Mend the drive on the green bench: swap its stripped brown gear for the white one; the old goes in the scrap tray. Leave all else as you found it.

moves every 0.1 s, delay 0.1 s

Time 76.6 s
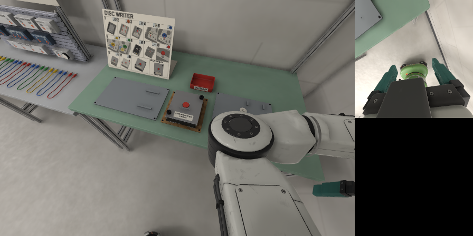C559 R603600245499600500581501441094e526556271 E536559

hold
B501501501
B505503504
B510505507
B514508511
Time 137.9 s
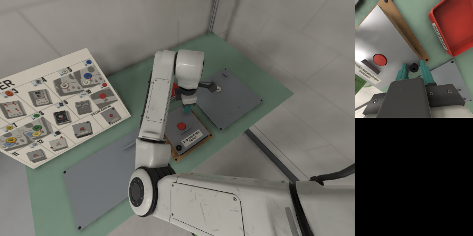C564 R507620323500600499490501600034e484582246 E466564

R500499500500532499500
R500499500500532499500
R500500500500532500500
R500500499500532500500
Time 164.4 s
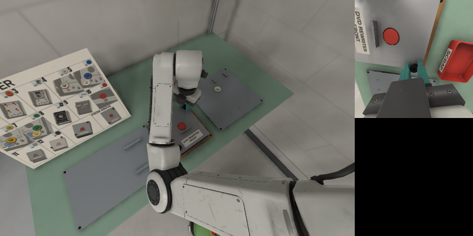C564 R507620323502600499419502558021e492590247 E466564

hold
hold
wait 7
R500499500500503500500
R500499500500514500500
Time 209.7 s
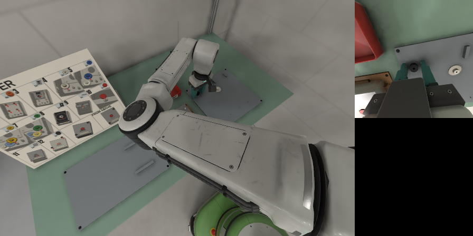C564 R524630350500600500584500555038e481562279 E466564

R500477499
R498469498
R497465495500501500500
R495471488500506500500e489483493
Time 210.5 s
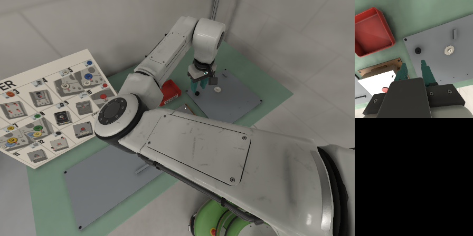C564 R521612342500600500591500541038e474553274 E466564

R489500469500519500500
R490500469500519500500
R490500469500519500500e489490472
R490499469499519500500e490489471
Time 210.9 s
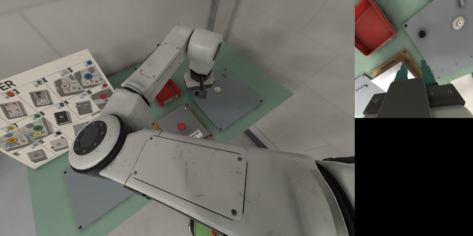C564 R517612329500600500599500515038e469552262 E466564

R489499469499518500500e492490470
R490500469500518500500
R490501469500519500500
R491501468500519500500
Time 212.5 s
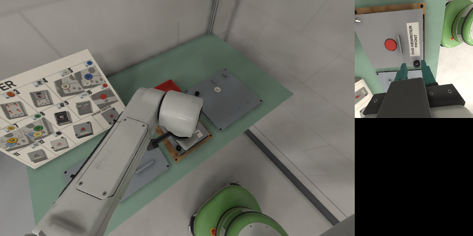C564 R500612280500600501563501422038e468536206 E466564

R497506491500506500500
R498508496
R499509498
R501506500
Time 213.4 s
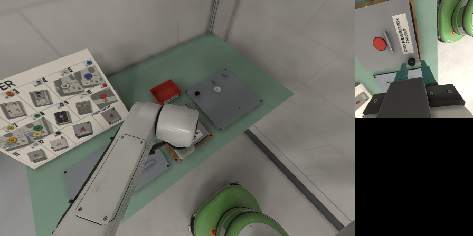C564 R499616275500600501555501416038e470537200 E466564

R501509504
R502510504500500500506
R502510502
R501508500
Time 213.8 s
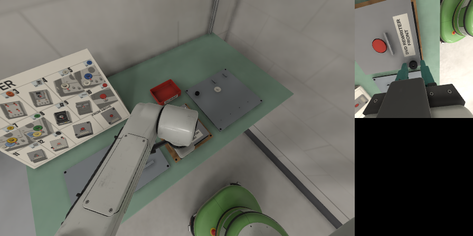C564 R499619277500600501555501416034e470540202 E466564

R500504500
hold
hold
hold
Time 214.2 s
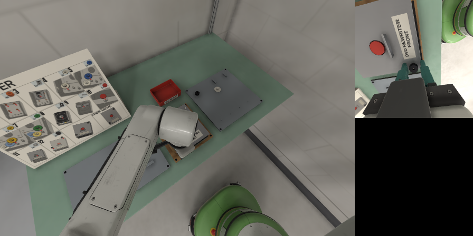C564 R500621277500600501555501416034e470541203 E466564

R500500500500500500496
hold
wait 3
R500500500500500500496
hold
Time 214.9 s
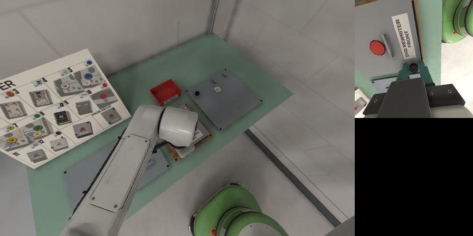C564 R500621277500600501555501416026e470541203 E466564

R500500500500500500496
hold
R501499499500500500496
hold
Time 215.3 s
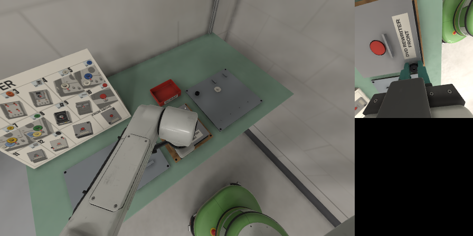C564 R499621277500600501555501416022e470541203 E466564

hold
R500499500
hold
R500499500500500500506
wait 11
R500499500500496500500
R500499500500490500500
R500499500500486500500
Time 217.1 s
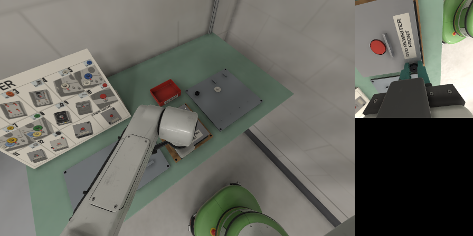C564 R500621277500600501558501419021e470542203 E466564

R500499500500484500500
R500499500500484500500
R500499500500484500500
R500499500500484500500
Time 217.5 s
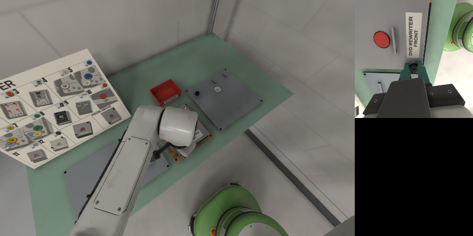C564 R500621277500600501575501433021e472545201 E466564

R500499500500484500500
R500499500500484500500
R500499500500484500500
R500499500500484500500
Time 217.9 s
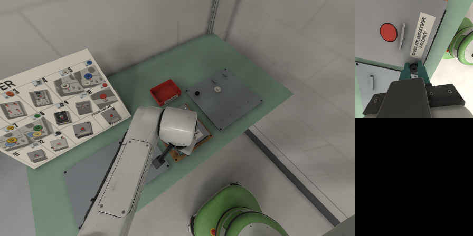C564 R500621277499600500588501452021e474549200 E466564

R501499500500484500500
R501499500500484500500
R500499500500484500500
R500499500500484500500
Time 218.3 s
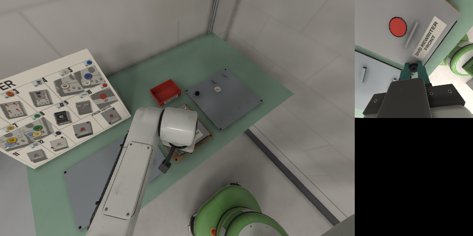C564 R500621277499600500597501474021e476553199 E466564

R500499500500484500500
R501499500500484500500
R501499500500484500500
R500499500500487500500
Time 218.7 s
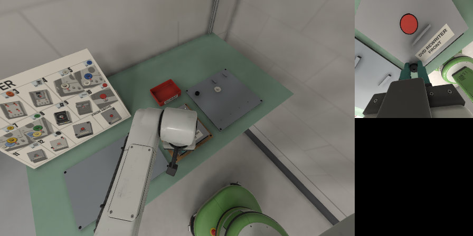C564 R500621277499600500600501497021e478556198 E466564

hold
hold
hold
R500499500500492500500
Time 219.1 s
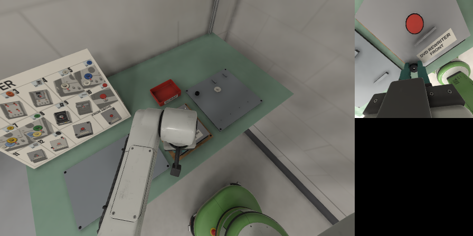C564 R500621278499600500600501506021e479558197 E466564

R500499500500478500500
R500499500500467500500
R501499500500464500500
R501499500500463500500
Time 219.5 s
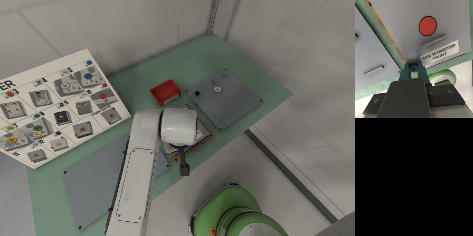C564 R500621278499600500592501539021e482563196 E466564

R500499500500463500500
R500499500500463500500
R500499500500464500500
R501499500500464500500
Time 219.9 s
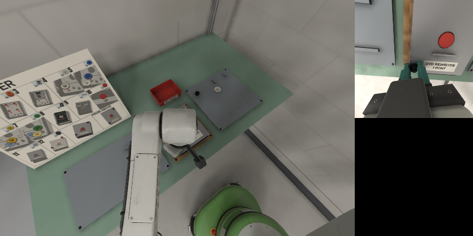C564 R500621278500600499560501580021e489572196 E466564

R500499500500463500500
R500499500501463500500
R500499500501463500500
R500499500500464500500
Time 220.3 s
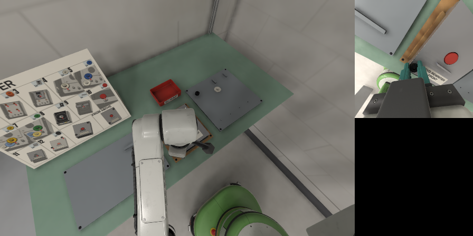C564 R499621278500600499511501599021e497582197 E466564

R501499500500464500500
R501499500500463500500
R500500499500463500500
R500500499500464500500
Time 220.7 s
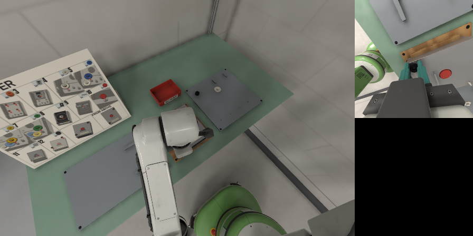C564 R499621278500600499459501591021e507591200 E466564

R500500499500464500500
R500499500500463500500
R500499500500463500500
R500499500500463500500
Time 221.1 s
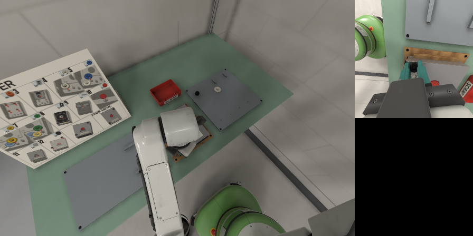C564 R499621278501600500419501558021e508592201 E466564

R500499500500471500500
R500499500500486500500
R500499500500496500500
hold
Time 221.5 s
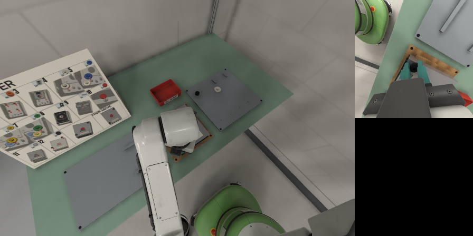C564 R499621278501600500404501529021e508592201 E466564

hold
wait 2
Re495496498
R500498500
Re492493498
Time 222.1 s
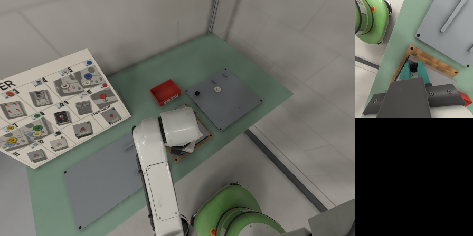C564 R499621278501600500404501528021e507592200 E466564

R500497500
Re493493498
R500500500e501501500
hold
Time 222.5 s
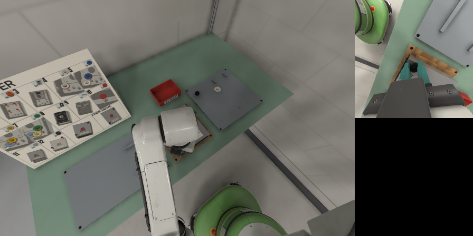C564 R499621278501600500404501528021e505589200 E466564

hold
R501499500
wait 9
R500500500
hold
hold
hold
R500500500500500500515
R500500500500500500513
hold
hold
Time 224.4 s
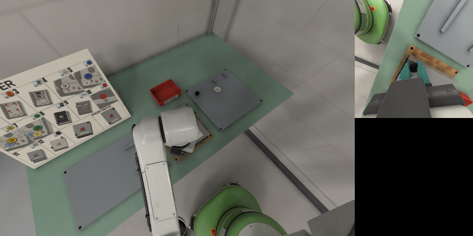C564 R499621278501600500404501528021e506590200 E466564

hold
hold
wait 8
R500499500500503500500
R500499500500514500500
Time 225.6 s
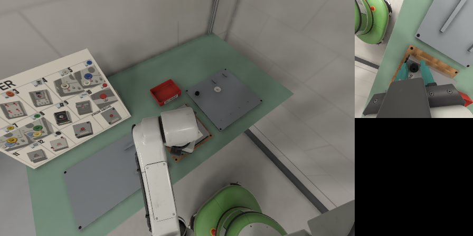C564 R499621278501600500404501528034e506590200 E466564

R500500500500526500500
R501500500500531500500
R501500500500532500500
R500499500500532500500
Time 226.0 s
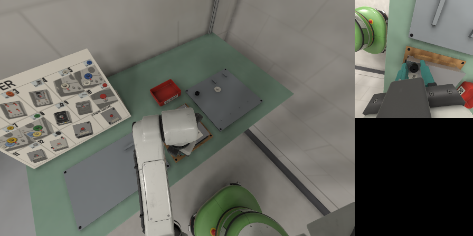C564 R499621278500600500417501556034e501585198 E466564

R500500500500532500500
R500500500500532500500
R500500500500532500500
R500499500500532499500
